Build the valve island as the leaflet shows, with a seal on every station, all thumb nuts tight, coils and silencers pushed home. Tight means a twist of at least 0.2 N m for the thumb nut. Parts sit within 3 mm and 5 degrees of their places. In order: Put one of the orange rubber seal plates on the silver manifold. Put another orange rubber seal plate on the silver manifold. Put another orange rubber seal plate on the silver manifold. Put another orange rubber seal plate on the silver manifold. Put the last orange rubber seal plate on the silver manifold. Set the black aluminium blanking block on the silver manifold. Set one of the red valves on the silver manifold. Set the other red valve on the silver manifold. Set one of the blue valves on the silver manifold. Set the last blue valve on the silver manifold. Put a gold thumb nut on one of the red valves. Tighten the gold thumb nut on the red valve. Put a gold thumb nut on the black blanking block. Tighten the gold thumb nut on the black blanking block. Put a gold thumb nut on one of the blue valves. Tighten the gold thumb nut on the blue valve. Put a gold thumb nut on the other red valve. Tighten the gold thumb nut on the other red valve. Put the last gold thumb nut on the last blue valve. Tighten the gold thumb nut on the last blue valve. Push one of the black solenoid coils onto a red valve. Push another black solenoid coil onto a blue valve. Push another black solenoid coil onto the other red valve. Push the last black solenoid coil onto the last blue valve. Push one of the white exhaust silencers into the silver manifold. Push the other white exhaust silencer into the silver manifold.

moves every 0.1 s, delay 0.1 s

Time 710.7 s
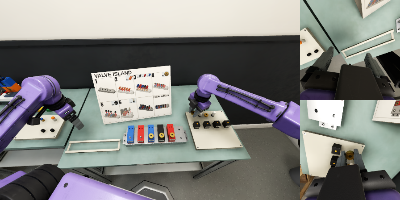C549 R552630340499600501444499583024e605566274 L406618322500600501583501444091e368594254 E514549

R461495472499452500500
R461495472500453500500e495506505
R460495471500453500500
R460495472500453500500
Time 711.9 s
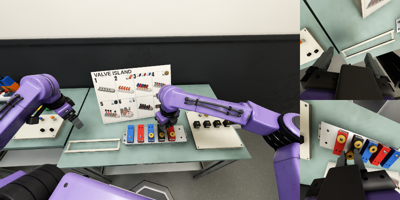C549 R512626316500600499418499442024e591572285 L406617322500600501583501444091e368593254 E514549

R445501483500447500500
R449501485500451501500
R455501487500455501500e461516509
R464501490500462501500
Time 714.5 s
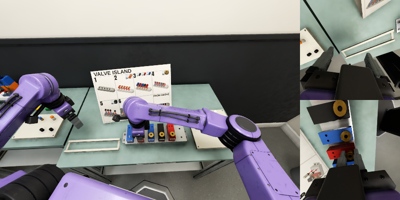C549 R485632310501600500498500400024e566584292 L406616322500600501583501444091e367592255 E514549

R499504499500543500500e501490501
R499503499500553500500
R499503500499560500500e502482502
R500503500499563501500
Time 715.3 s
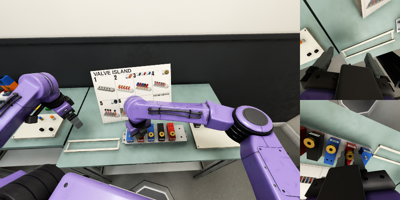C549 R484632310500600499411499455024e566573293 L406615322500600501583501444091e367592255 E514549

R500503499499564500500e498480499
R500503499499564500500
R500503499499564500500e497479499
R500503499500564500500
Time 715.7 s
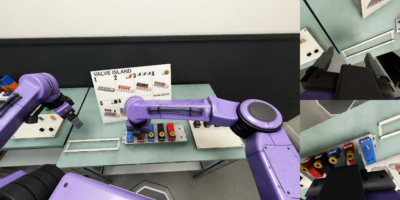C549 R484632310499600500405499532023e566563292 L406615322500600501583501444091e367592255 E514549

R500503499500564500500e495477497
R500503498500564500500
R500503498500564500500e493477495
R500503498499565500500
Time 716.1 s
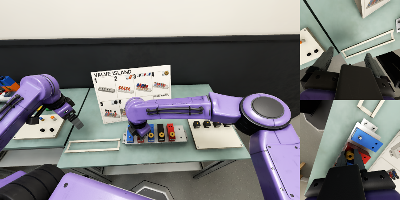C549 R484633311499600501449499586023e564556291 L406616322500600501583501444091e368593254 E514549

R500503498499565500500e490476495
R500503498499564500500
R500503498500564500500e487476493
R500504498500564500500
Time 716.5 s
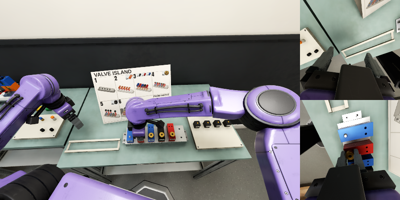C549 R484633311499600501509499600023e562550290 L406617322500600501583501444091e368593254 E514549

R499504498500564500500
R499504498499564500500e483477489
R499504498499564500500
R499504498499564500500e481479488
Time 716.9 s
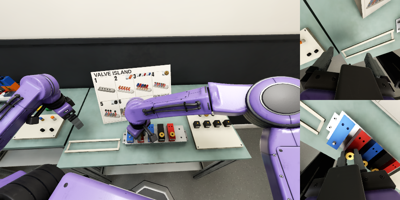C549 R485633311500600501577499563023e555540285 L406616322500600501583501444091e368593254 E514549

R499504498500564500500
R499504499500564500500e478480487
R499504499500564500500
R499504499499564500500e479485486
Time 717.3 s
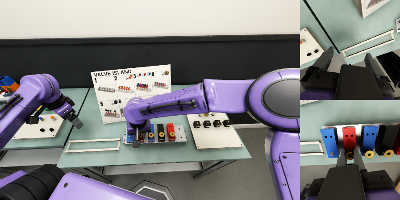C549 R485633311500600501600499507023e551534282 L406616322500600501583501444091e368593254 E514549

R499504499499564500500e483490489
R499503499500565500500e490496495
R499503499500565500500e496500499
R499503499500563500500e500503502
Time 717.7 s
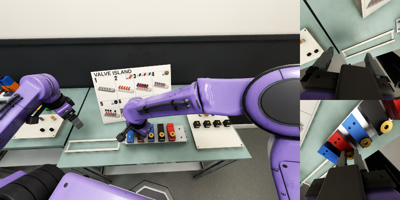C549 R486633310501600500575500433023e545530278 L406616322500600501583501444091e368593254 E514549

R499503500500558500500e498502501
R499503500500551500500e498502501
R499503500500541500500
R499503500500532500500e499501501
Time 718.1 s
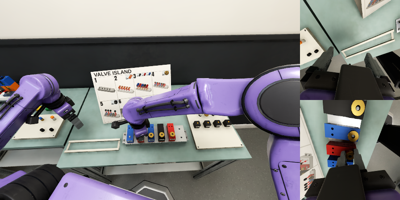C549 R486633310501600500527500404023e545530278 L406616322500600501583501444091e368593254 E514549

R499503500500520500500
hold
hold
hold
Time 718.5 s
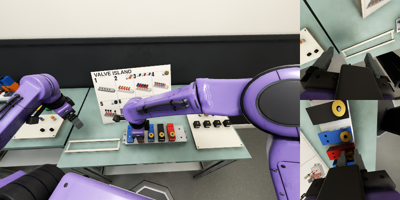C549 R485633310501600500500500400023e545530278 L406616322500600501583501444091e368593254 E514549

hold
R499503499500500500515
R499503499500500500508
hold
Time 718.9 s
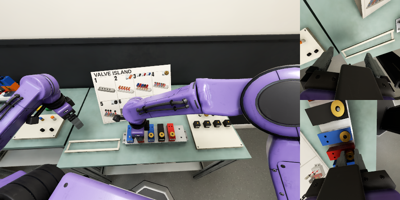C549 R485633310501600500499500400038e545530278 L406616322500600501583501444091e368593254 E514549

hold
hold
R501499500
R501498500500498501500
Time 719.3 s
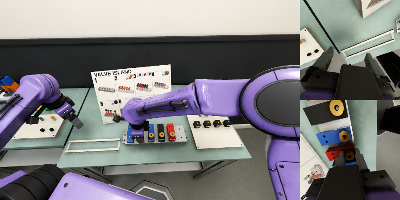C549 R485634309501600500499500400031e545530278 L406616322500600501583501444091e368593254 E514549

R501499500500487500500
R501499500499473500500
R501500500499455500500e517515513
R501500500500442500500
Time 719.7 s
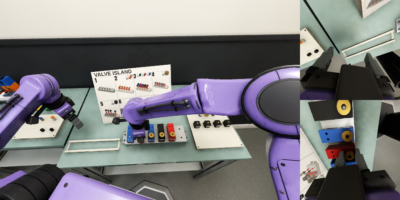C549 R486633310501600499523499403031e548532280 L406616322500600501583501444091e368593254 E514549

R501501500500433500500e524525517
R501501500500430500500
R500500500500429500500e522529516
R500500501500429500500
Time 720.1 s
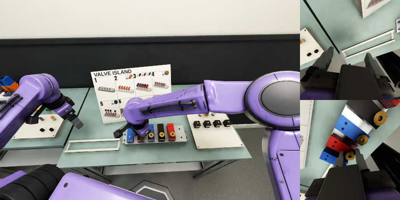C549 R486633310501600500578499437031e553537284 L406616322500600501583501444091e368593254 E514549

R500500501500429500500e519529514
R501500500500429500500
R500500500500428500500e516530510
R500500500500428500500
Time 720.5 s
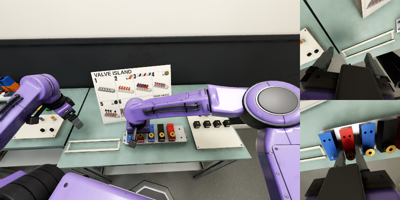C549 R485634311501600501598499522031e560549289 L406617322500600501583501444091e368593254 E514549

R500501499500428500500e512531508
R500500500500429500500
R500500500500429500500e510530506
R500500500500429500500
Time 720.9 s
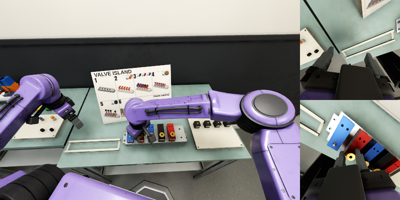C549 R484634311500600501552499585031e564558291 L406617322500600501583501444091e368593254 E514549

R500500499500428500500e508531503
R501500500500428500500
R500501499500428500500e505530502
R500500500501429500500
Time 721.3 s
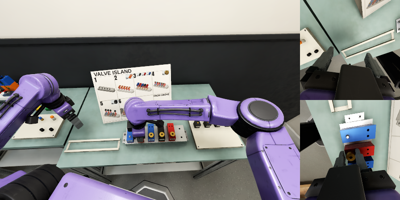C549 R483633310499600500475500597031e566567292 L406615322500600501583501444091e368592254 E514549

R500501500501429500500e503529501
R501501500500429500500
R501500500500428500500e501529499
R500499500500428500500
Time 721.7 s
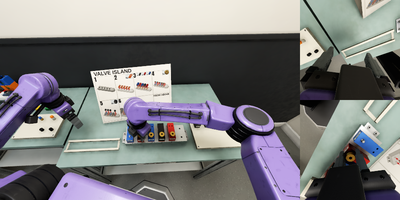C549 R484632309499600499413499550031e567575292 L406615322500600501583501444091e368592255 E514549

R500500500500428500500e499527497
R500501500500428500500
R500501500500428500500e498528496
R500501500500429500500
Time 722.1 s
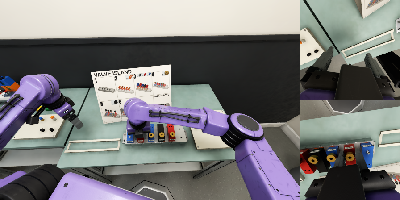C549 R484634309500600499404499472031e566585292 L406617322500600501583501444091e368593254 E514549

R500500500500429500500e496527495
R500499500500429500500
R500500500500428501500e495527493
R500501500500428501500
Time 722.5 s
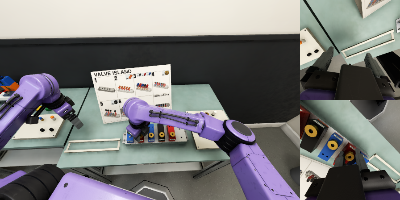C549 R485633309501600499445499417031e565590290 L406616322500600501583501444091e368592254 E514549

R500501499500428500500e493527492
R500500499501430500500
R500500500501439500500
R501500500500452500500e494516493
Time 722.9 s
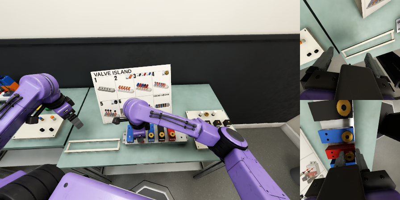C549 R486633310501600500528500404031e563600288 L406616322500600501583501444091e368592254 E514549

R501500500500470500500
hold
R500500500
hold
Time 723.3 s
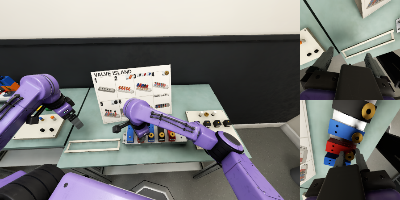C549 R486634310501600500552500415031e562603286 L406617322500600501583501444091e368593254 E514549

hold
R500500500500500500469
hold
hold
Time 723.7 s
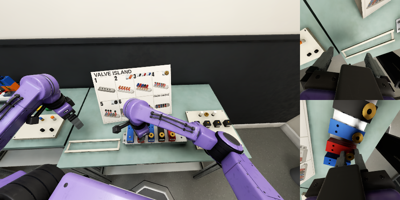C549 R486634310501600500552500415024e562603286 L406617322500600501583501444091e368593254 E514549

hold
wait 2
R500500499500513500500
R500500499500527500500
R500500499500545500500e505485506
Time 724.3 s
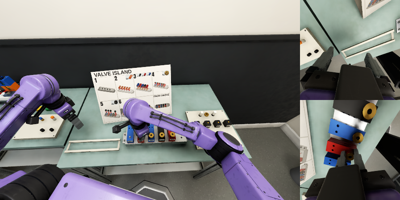C549 R486634310501600500547500412024e562602287 L406617322500600501583501444091e368593254 E514549

R500500499500558500500
R500500499500567500500e507479507
R500500499500570500500
R500500499500571500500e506477507
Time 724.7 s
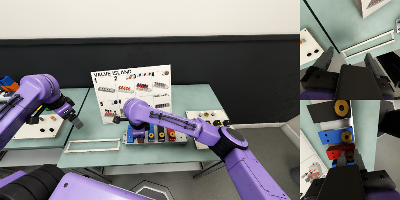C549 R486634309500600500487500401024e564595289 L406617322500600501583501444091e368593254 E514549

R500500498500571500500
R500500498499572500500e505477505
R500500498499572500500
R500500498499572500500e504476504
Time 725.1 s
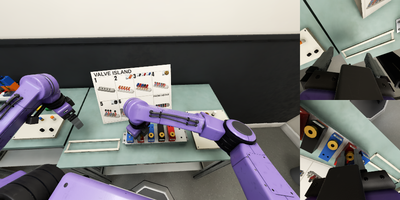C549 R485634309500600499420500439024e566587291 L406616322500600501583501444091e368593254 E514549

R500500498500571500500
R500500497500571500500e502476503
R499500497500571500500
R499500497500572500500e500476502
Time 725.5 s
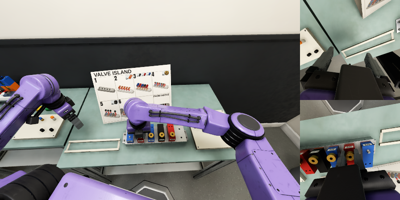C549 R484634309499600500401499514024e567579292 L406617322500600501583501444091e368593254 E514549

R499500498499572500500
R499500498499572501500e499476501
R498500498499571501500
R498500498500571500500e496474499
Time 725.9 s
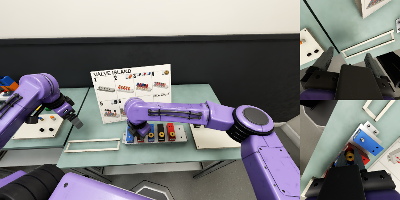C549 R484634310499600500440499580024e566571292 L406616322500600501583501444091e368592254 E514549

R498499498500571500500
R498499498500572500500e495474498
R498499498500572500500
R498499499500572500500e493473496
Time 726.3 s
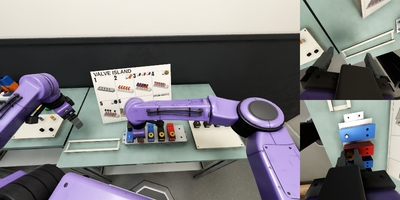C549 R484634311500600501515499599023e565562292 L406616322500600501583501444091e368592254 E514549

R498499499500572501500
R498499499500572501500e491473494
R498499499500571501500
R498499499500571500500e488472493
